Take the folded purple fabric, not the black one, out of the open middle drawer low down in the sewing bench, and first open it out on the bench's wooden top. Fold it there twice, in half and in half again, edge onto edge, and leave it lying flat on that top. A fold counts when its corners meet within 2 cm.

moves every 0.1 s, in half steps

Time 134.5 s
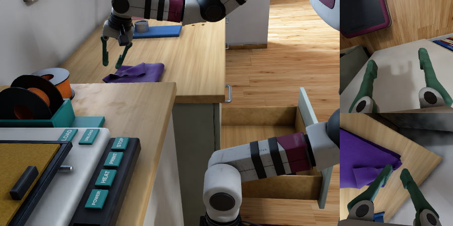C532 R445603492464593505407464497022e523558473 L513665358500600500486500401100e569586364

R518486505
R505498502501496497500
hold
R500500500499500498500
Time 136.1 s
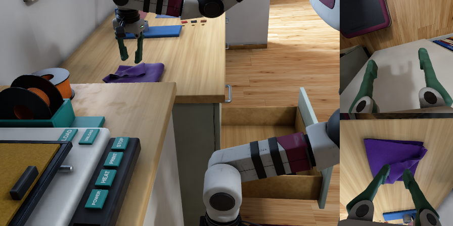C532 R461602498492599506411490544032e523556476 L513665358500600500486500401100e569586364

R527506510493532490500
R526504508494532492500
R527506510494530496500
R524506509494526501500
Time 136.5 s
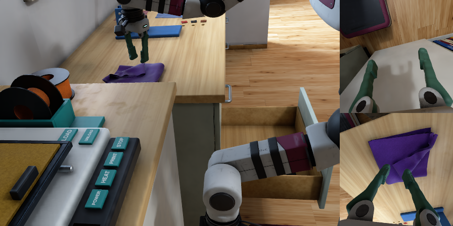C532 R467603500499600502424497565032e525557478 L513665358500600500486500401100e569586364

R515504504496516502500
hold
R500500500
hold
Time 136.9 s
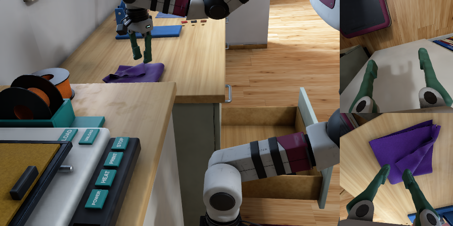C532 R469603500498600501429498570032e527559480 L513665358500600500486500401100e569586364

R498504501
R496526502498500501500
R492548502496502500500
R492550502497502497500
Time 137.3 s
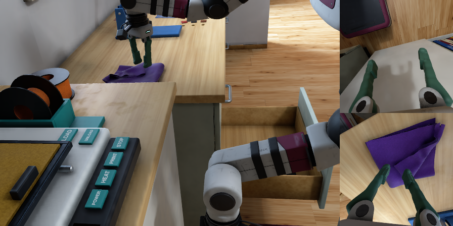C532 R468609501498600499429499570032e526558479 L513665358500600500486500401100e569586364

R496538500497500495500
R497530499
R500526500499500498500
R502516499
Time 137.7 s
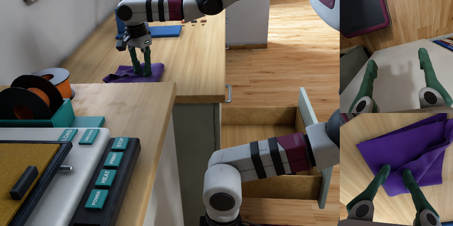C532 R467617501501600498429503571032e522555477 L513665358500600500486500401100e569586364

hold
R500500500
hold
R500500500500500500490
R497502503500500500490
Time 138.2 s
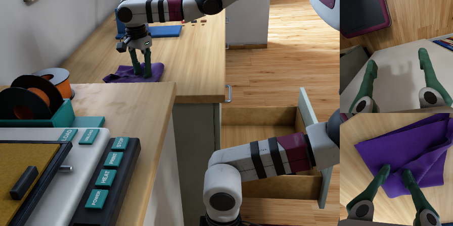C532 R467617501501600498429503571032e522555477 L513665358500600500486500401100e569586364

R494502505500500500490
R493502508
R493502508500500500490
R494502505500500500490
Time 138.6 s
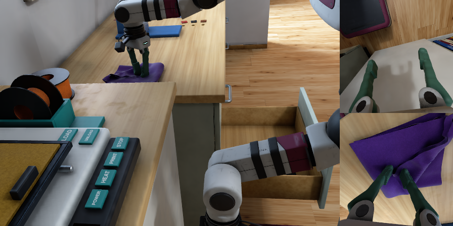C532 R466618502501600498429503571017e519551477 L513665358500600500486500401100e569586364

R497500503500500500490
R498500501500500500493
R500500500
R500500500500500500495
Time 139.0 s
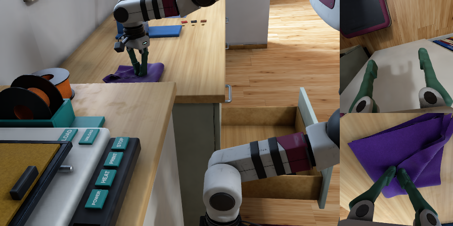C532 R465618503501600498429503571004e518549477 L513665358500600500486500401100e569586364

hold
hold
hold
hold
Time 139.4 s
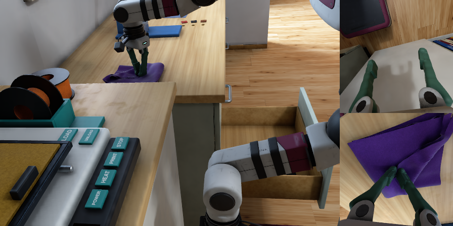C532 R465618503501600497429503571002e518549477 L513665358500600500486500401100e569586364

hold
R490480511505500506500
R480460523508500512500
R478456528509498514500
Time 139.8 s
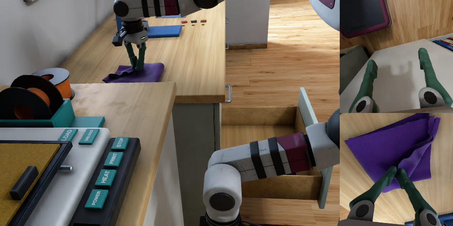C532 R463613505497600501429497570002e520551478 L513665358500600500486500401100e569586364

R477462531509498514500
R471474533510500517500
R466486536513500523500
R466508536513500529500
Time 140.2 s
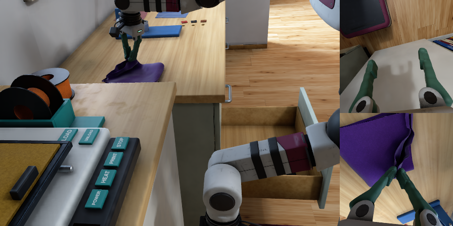C532 R456608513481598510430480569002e521551481 L513665358500600500486500401100e569586364

R468524535513500532500
R470532534513498533500
R471534529513498533500
R483524515508498523500
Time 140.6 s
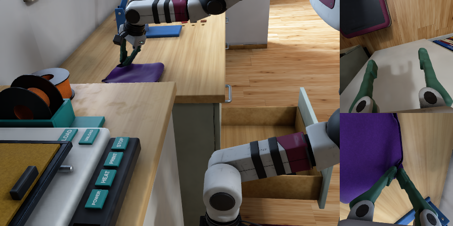C532 R450614520460590518437459566002e526556482 L513665358500600500486500401100e569586364

R495510504502500510500
hold
hold
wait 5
R493500503502500504520
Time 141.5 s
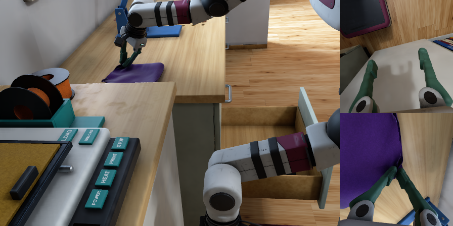C532 R450615520458589518438457566002e527558482 L513665358500600500486500401100e569586364

R485498505502500508500
R483496506502500510500
R486494509502500508500
R488492508
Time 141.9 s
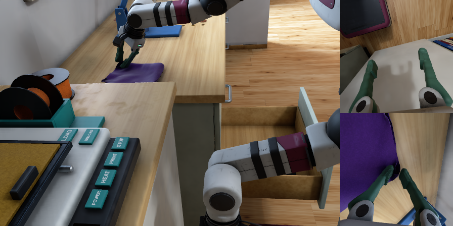C532 R447614522453586520441453565020e526557482 L513665358500600500486500401100e569586364

R492484506501498502500
R500472500500496496500
R509462491500492487500
R511466482501484484500
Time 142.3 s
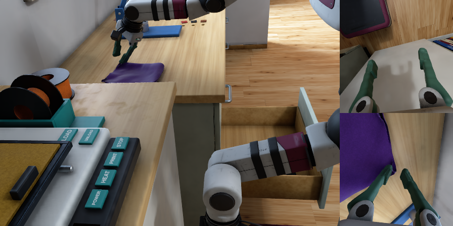C532 R446610522454587519438454563022e525555483 L513665358500600500486500401100e569586364

R510478473503480488500
R507488468504476489500
R506490466505470491500
R506488466507468492500
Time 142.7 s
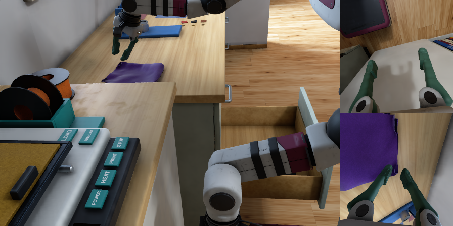C532 R448605515460591513423459548022e526557483 L513665358500600500486500401100e569586364

R507490468508468494500
R507490468508466494500
R505488469508466494500
R505488467506468495500
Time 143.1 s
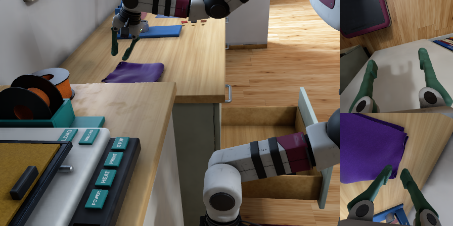C532 R449602508461592509411460524022e528559481 L513665358500600500486500401100e569586364

R506490466506468495500
R507490468506470495500
R506490471506472495500
R503494472505474497500
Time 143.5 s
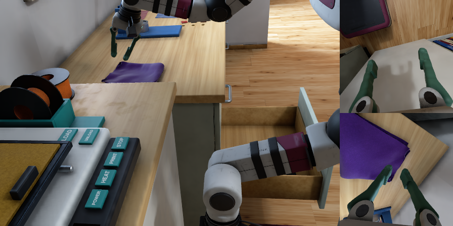C532 R451600501463593505407463501022e528561479 L513665358500600500486500401100e569586364

R500498476504480498500
R498500486502488499500
hold
hold
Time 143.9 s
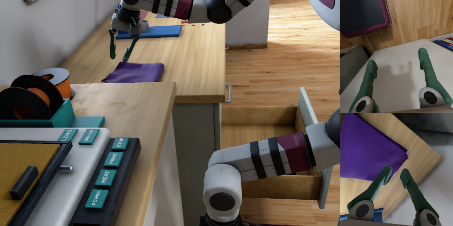C532 R450600498463593503407463490022e528561478 L513665358500600500486500401100e569586364

hold
R525508486497510497500
R548518471495518494500
R558524464493520490500
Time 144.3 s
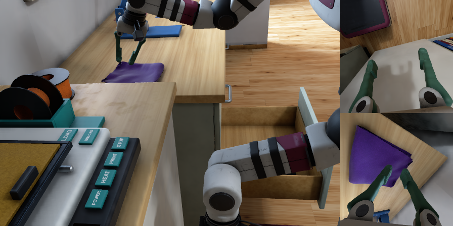C532 R457602494466594504406466499022e532566476 L513665358500600500486500401100e569586364

R560524463492522488500
R556524465492520488500
R549524468493516490500
R538522478
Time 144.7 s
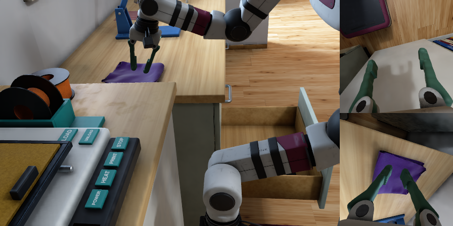C532 R468607486473596503405473513022e538573471 L513665358500600500486500401100e569586364

R525518486
R512510492499502498500
hold
hold
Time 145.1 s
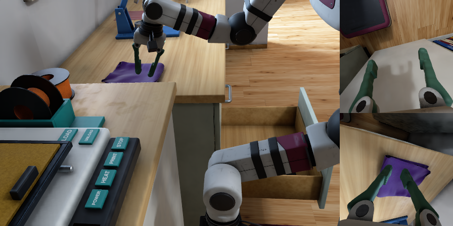C532 R470609485474596503405473514022e541575468 L513665358500600500486500401100e569586364

hold
R501514502
R503528501499500503500
R502530499
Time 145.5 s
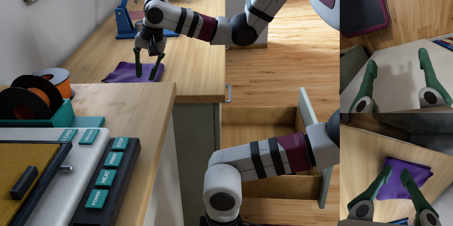C532 R471613485473596503405473514022e542575468 L513665358500600500486500401100e569586364

R504522498
R505512497502500499500
R510506498
R512502497
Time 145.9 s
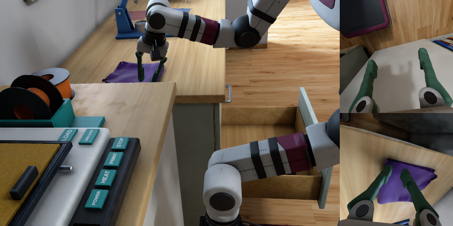C532 R472615485473596503405473514022e544577467 L513665358500600500486500401100e569586364

R509502496
R505502497
R502500499
hold
hold
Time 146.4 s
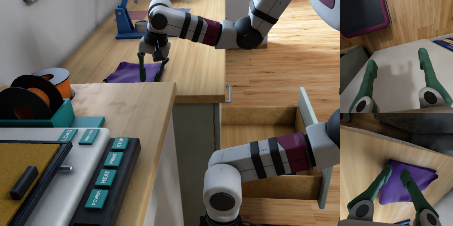C532 R473615484473596503405473514022e545577466 L513665358500600500486500401100e569586364

R502506499498500501500
R504512498496500502500
R504510498496498500500
R502500499497498497500
